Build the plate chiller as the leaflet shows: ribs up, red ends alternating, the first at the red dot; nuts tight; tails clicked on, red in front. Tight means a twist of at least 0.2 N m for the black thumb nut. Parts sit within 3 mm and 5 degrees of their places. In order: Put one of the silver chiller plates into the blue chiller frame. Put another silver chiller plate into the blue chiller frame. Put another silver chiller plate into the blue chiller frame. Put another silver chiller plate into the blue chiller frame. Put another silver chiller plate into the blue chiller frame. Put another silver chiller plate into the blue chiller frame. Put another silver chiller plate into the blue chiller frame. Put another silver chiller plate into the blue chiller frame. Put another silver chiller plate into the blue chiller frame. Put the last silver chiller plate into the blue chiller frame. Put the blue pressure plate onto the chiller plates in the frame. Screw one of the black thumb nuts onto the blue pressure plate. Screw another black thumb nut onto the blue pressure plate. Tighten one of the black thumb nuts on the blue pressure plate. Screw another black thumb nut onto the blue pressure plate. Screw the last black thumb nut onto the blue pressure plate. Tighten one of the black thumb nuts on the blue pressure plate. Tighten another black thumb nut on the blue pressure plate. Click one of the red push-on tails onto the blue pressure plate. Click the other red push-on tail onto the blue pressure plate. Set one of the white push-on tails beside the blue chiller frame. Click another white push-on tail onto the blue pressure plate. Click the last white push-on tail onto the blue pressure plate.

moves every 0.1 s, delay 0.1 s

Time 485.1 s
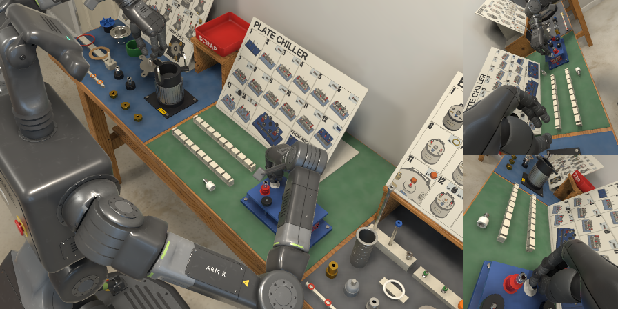C548 R528752461501600506465494594000t515558617i523546623m505541619r490543556l478542551e519724364 L446707531500600500413500549014t515468624i524439626m506439625r490460566l479461559e354686545

Rt502501499
Rm500501502
Ri497495497
Rt502501499i497494497
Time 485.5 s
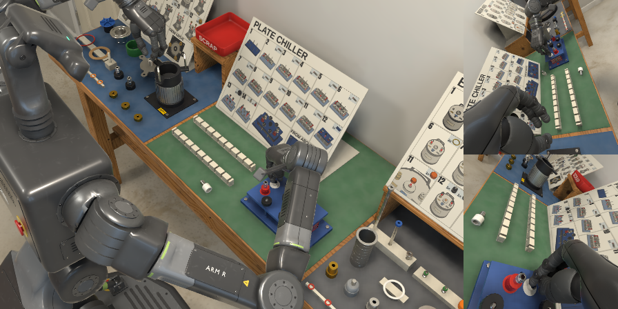C548 R528752461501600507465494594000t515558617i523546624m505541619r490543556l478542551e519724364 L446707531500600500413500549014t515468624i524439626m506439625r490460566l479461559e354686545

hold
hold
hold
hold
hold
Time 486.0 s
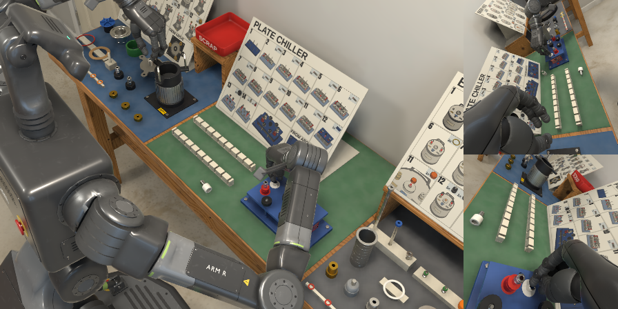C548 R528752461501600507466494594000t515560616i523546624m505542620r490543556l478542551e519724364 L446707531500600499413500549014t515468624i524439626m506439625r490460566l479461559e354686545

hold
Rt502499501
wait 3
Rm501500500
hold
hold
